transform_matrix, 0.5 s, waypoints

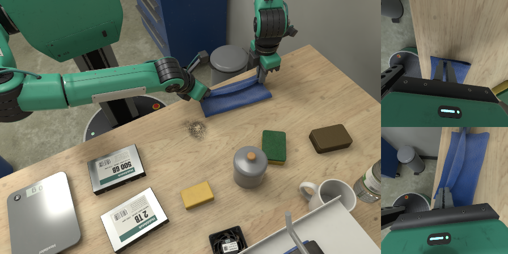R 490 289 936, -15 57 -81, 96 27 1, 3. L 522 479 931, -1 1 -100, 99 -14 -1, 8. Camera 1023 38 1614, -53 18 -83, 44 89 -9
right matrix: -0.228 0.962 -0.151 0.490 0.776 0.274 0.569 0.289 0.588 0.013 -0.808 0.936; gripper: 0.003
left matrix: 0.140 0.990 -0.007 0.522 0.990 -0.139 0.006 0.479 0.005 -0.007 -1.000 0.931; gripper: 0.008

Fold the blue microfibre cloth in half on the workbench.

right matrix: -0.224 0.962 -0.159 0.472 0.779 0.275 0.564 0.291 0.586 0.003 -0.810 0.937; gripper: 0.035
left matrix: 0.149 0.989 -0.007 0.505 0.989 -0.149 0.003 0.481 0.002 -0.008 -1.000 0.933; gripper: 0.044
